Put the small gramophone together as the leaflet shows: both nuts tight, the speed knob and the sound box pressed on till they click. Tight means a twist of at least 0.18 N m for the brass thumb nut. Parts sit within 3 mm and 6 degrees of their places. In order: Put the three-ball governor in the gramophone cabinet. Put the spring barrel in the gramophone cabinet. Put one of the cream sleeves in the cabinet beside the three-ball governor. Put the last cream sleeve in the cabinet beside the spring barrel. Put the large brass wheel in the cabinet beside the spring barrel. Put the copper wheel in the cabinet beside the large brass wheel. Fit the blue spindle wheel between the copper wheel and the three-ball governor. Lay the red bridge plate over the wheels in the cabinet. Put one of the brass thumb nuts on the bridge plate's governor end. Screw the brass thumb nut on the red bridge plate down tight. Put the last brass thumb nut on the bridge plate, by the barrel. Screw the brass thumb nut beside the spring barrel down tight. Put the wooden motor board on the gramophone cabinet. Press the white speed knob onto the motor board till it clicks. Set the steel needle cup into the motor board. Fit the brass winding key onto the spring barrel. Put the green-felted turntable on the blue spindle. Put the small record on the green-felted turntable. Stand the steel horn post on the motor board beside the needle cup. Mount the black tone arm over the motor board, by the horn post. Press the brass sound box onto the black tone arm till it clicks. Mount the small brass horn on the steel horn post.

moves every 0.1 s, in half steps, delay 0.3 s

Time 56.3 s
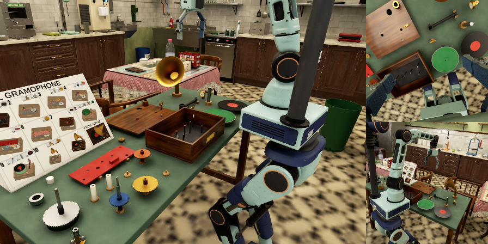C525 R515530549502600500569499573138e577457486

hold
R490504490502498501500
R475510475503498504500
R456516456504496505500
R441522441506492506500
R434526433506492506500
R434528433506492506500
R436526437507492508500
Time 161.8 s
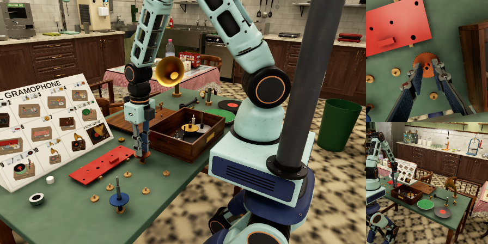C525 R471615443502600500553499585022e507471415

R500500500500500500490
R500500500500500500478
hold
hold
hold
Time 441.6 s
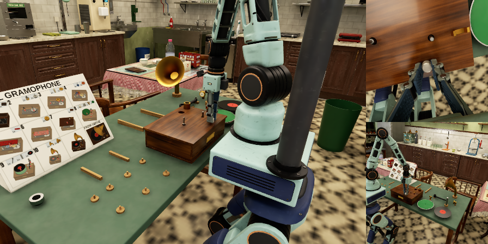C525 R538601487502600500553499585020e546459438

R499508502
hold
R499510502
hold
hold
R500512500
R500514500
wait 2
R500516500
hold
R500518500
hold
R500520500
hold
R500522500
hold
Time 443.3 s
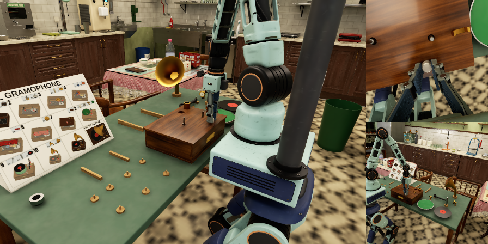C525 R538601487502600500553499585020e546459439

hold
R500520500
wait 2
R500516500
R500512500
R500508500
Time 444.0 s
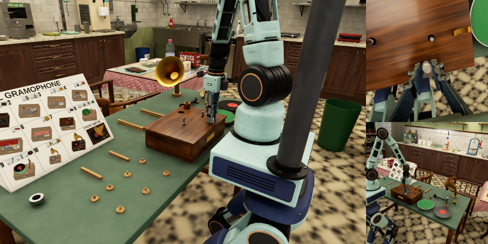C525 R538601487502600500553499585020e546459439

R498506499
R498502499
R500500500
R500498500
hold
R500498500
R500498500
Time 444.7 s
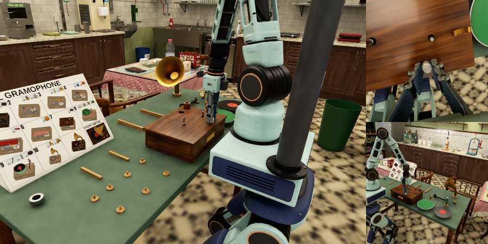C525 R538601487502600500553499585020e546459438

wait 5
R500500500
R500500500500500500516
hold
R500500500
hold
hold
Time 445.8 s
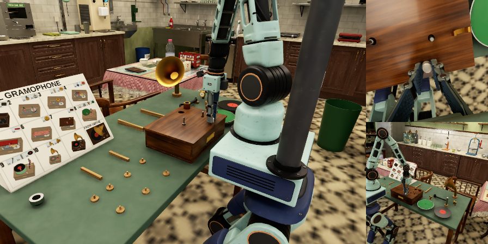C525 R538601487502600500553499585021e546459438

hold
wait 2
R500476500
R496452498
R487440491
R476442481
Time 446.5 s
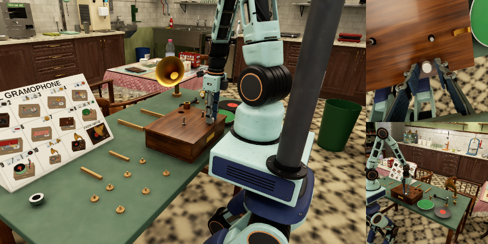C525 R538600487502600500553499585037e546459438

R454462464
R432484450498500499519
R419498443
R417504442
R418504441
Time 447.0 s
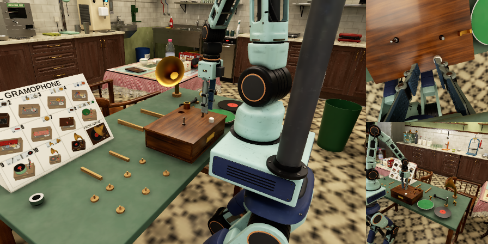C525 R530587481502600500553499585037e553455425

R418502441
R417500442
R417498442
R418498441
R417500440
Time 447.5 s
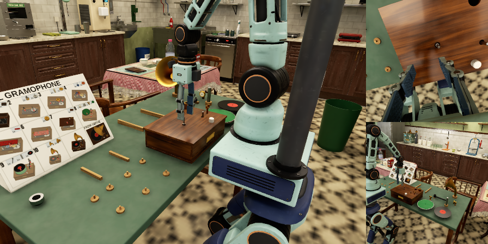C525 R508587465503600500553498585056e550455421

R418500441
R417500440
R418502441
R418502441
R420504441
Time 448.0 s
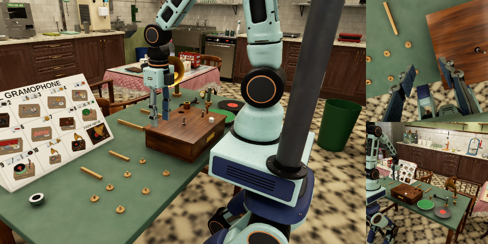C525 R485587449503600500553498585056e542456421

R422506442
R424512443
R427518445
R425520446
R421518444
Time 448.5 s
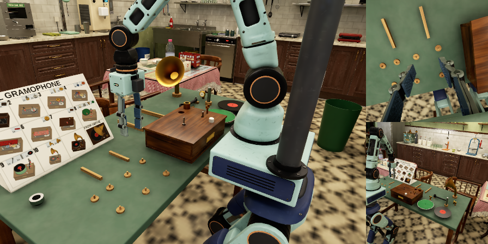C525 R462588432503600500553499585056e528460420

R420518441
R423518441
R422518442
R421516444
R423518445
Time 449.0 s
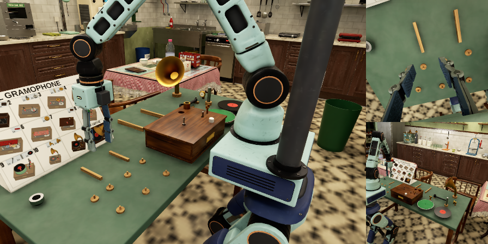C525 R441593416503600500553499585056e511469416

R422518442
R420520441
R424522443
R433532451
R445546459
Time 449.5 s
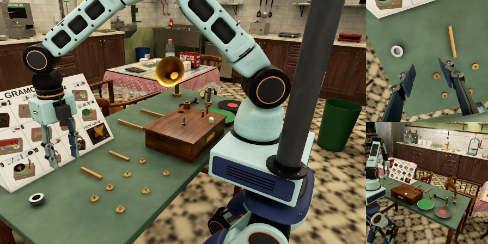C525 R419598401503600500553499585056e495482409

R460570472
R475586482
R489572492
R496544498
R499518502
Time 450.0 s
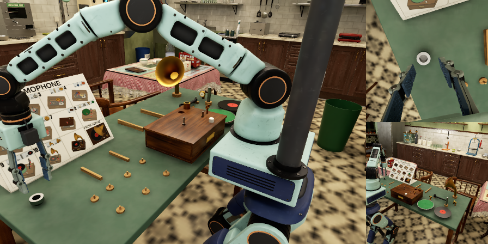C525 R404612389503600500553498585056e482501403

hold
R502500501
hold
hold
R498504499
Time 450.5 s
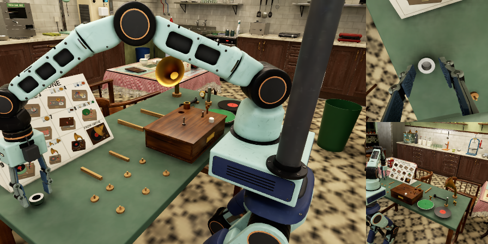C525 R403621389502600500553499585056e478508402

R498506499500500500496
R498508499
R497508501
hold
hold
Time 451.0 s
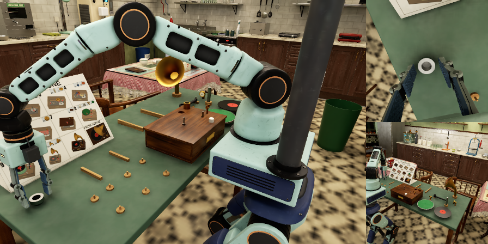C525 R403621388502600499553499585051e478509402

R502500501500500500496
hold
R500500500
R500500500500500500484
R500500500
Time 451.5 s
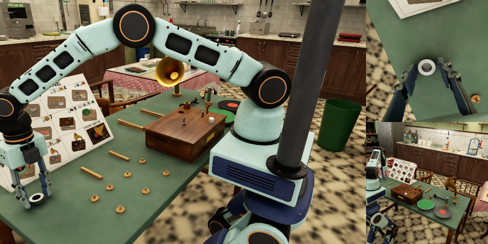C525 R403622389502600500553499585048e478509402

hold
R500500500500500500492
hold
hold
hold
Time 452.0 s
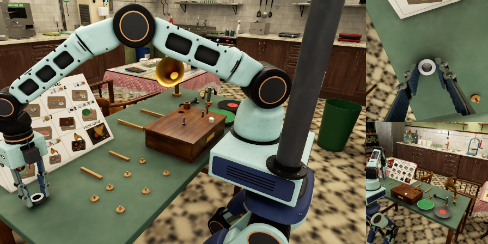C525 R403622389502600499553499585036e478509402

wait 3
R500492500
R500482500
R504466502
R508450506
R514424512
R519408515500500500500
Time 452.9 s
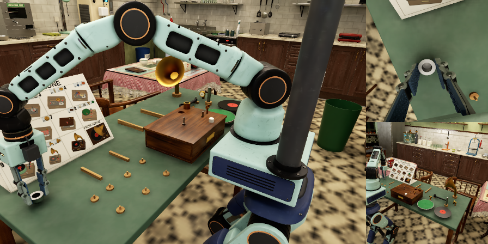C525 R403620389502600500553499585036e478508402

R524408519
R528418524
R537442540501506498500
R550464559501514498500
R560484571501518498500
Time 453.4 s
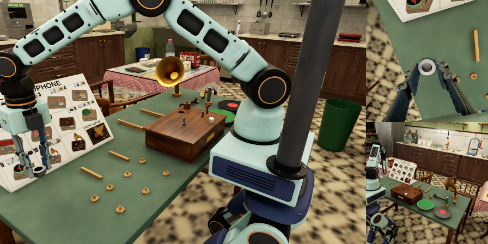C525 R408598393501600499553500585036e487493404

R563492577500518500500
R565496578500518500500
R567498579499520497500
R565500578499520497500
R563500577501518498500
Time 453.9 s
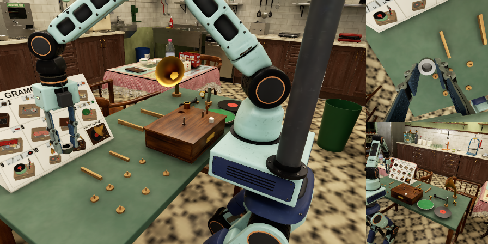C525 R423591410501600499564500577036e499478411

R565498578501518498500
R563500577501518498500
R565500578501518498500
R565498578501518498500
R564496575500518500500
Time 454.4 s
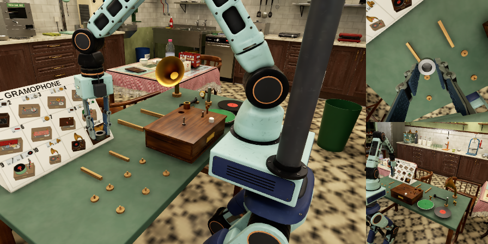C525 R441590432501600499577500564036e510470418

R562498574500520500500
R564498575501520498500
R565496578501518498500
R563496577501518498500
R561496576501518498500
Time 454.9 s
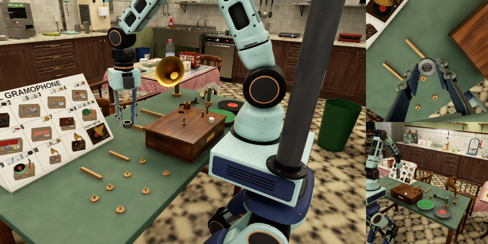C525 R459590453501600499587500549036e520465424

R563498577501518498500
R562498579500518500500
R561500578500520500500
R560500575501520498500
R561498576501518498500
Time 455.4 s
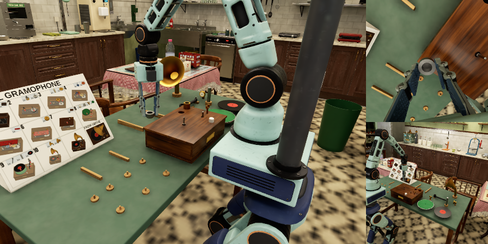C525 R477589475501600498594499533036e527463430

R563496577502518501500
R563496577502518501500
R561502576501518498500
R558520570501514498500
R550538559501510498500
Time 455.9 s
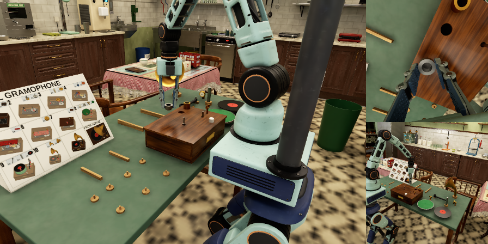C525 R494589496500600498599500515036e530463438

R532540538
R512532516
R501516503
hold
hold
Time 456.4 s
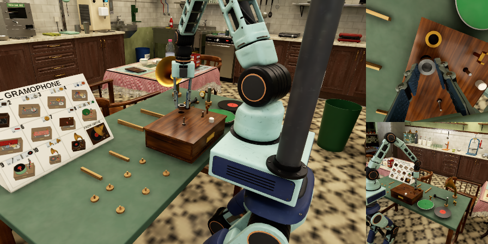C525 R507596511501600498600499505036e530468449

R500500500
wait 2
R497502501
hold
R497504501
hold
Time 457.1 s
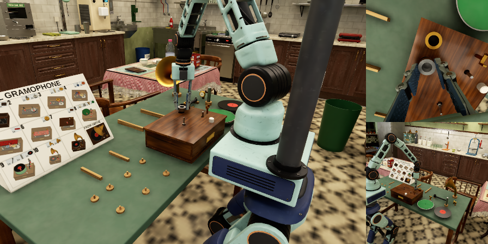C525 R507597511501600498600499506036e529469450

R500502500
R502502501
R502504501
R500504500
hold
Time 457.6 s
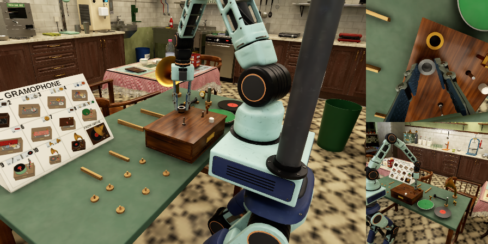C525 R506598511501600498600499506036e529470451

R500502500
R500504500
R500504500
R500504500
hold
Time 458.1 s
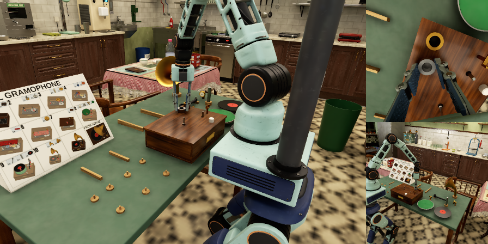C525 R506599511501600498600499506036e528470451

R500502500
R498502499
hold
R500502500
R500502500
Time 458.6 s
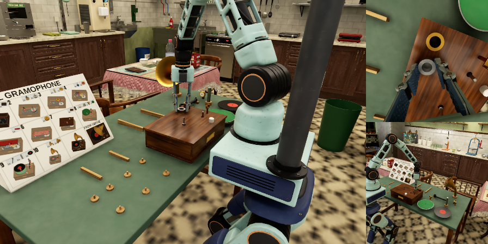C525 R506600511501600498600499506036e528470451

R500504500
hold
R499502502
R500502500
R500502500
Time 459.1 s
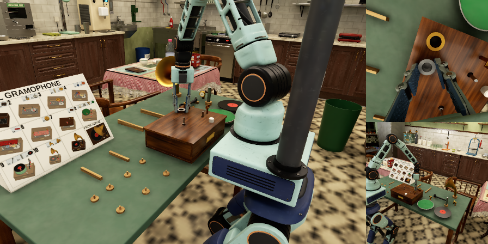C525 R506601511501600498600499506036e528471452

R500504500
hold
R500500500
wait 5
R500500500500500500514
R500500500500500500511
hold
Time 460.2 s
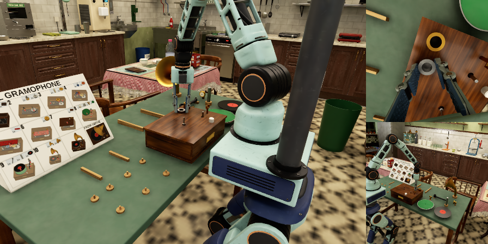C525 R506601511501600498600499506036e528471452

hold
hold
hold
R499478502
R498452504
R502436508499502502500
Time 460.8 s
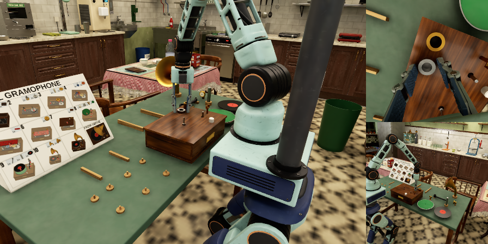C525 R506601511501600498600499506047e528471452

R506438519500506500500
R510458544500516500500
R517482566500526500487
R525500581498532499500
R526504582500532500500
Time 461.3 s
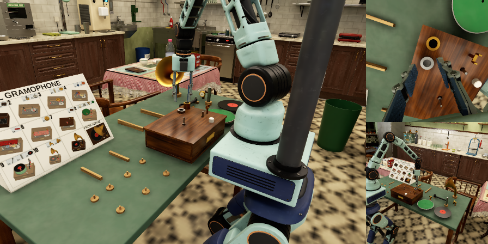C525 R507587515501600499600499502047e531467448

R528504583500532500500
R529504581500532500500
R529506586502532501500
R528512583502532501500
R523528567502526501500
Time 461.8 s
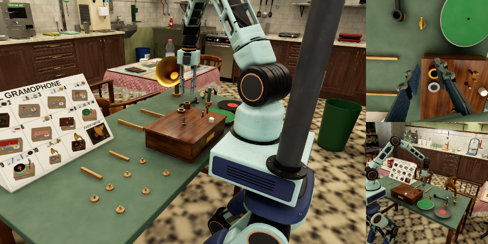C525 R514587537500600497596499472034e529475460

R517548548502520501500
R511570531503514499500
R506588519503508499500
R500594509
R501592503
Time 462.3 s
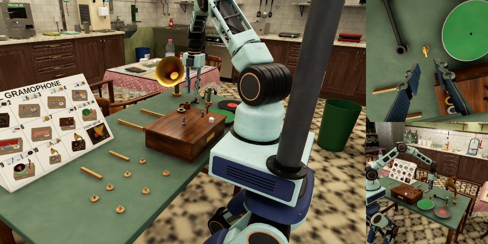C525 R520595555499600497586499449034e528489474

R502572501
R502540501
R501516498
hold
R498500499
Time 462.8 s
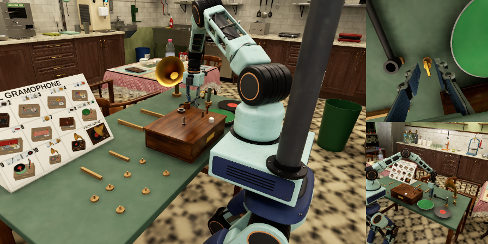C525 R521618557500600498585499448034e527501483

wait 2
R500502500
R500504500500500500496
R501506498
R501504498
R500502500
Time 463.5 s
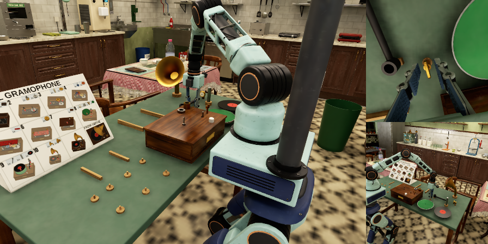C525 R521619557500600498585499448034e526502483

hold
R500500500500500500496
hold
R500500500500500500485
hold
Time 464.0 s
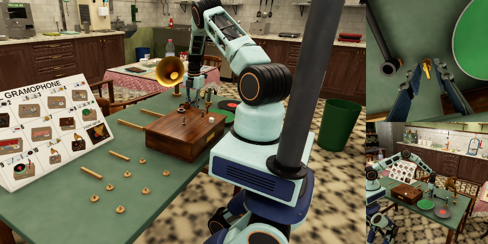C525 R521620557500600498585499448030e526502483

hold
hold
hold
R500500500500500500494
hold
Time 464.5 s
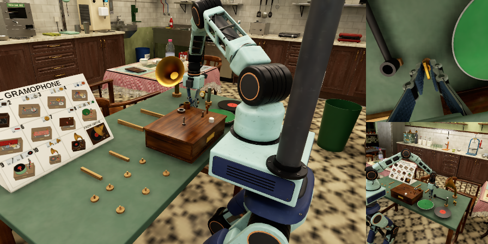C525 R521620557500600498585499448015e526502483

hold
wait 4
R500496500
R500492500
R500486500
R500482500
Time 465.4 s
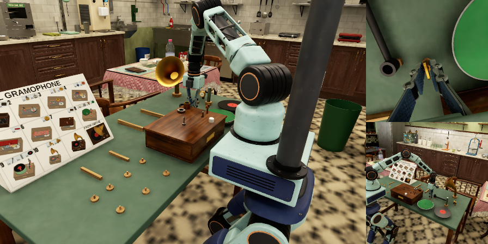C525 R521620557500600498585499448015e526502483

R500478500
R498474499
R500466500
R500456500
R500436500
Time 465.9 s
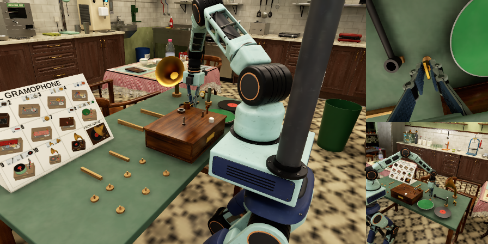C525 R521615557500600498585499448015e527500482

R500420500
R501414498
R501416498
R501424494
R503436486
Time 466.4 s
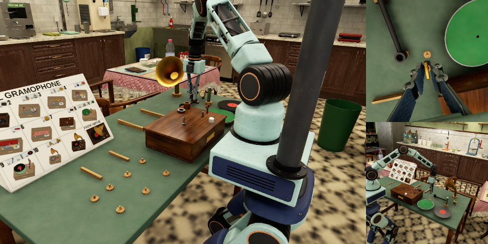C525 R521598557500600499585500448015e528493478

R505454464
R510474444
R511486429
R513494421
R515500417
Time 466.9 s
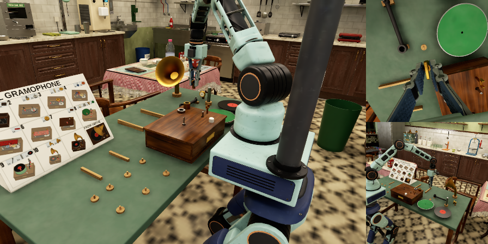C525 R522581551500600499585500448015e530483470

R515502417
R511500420
R512498418
R514498419
R514500419
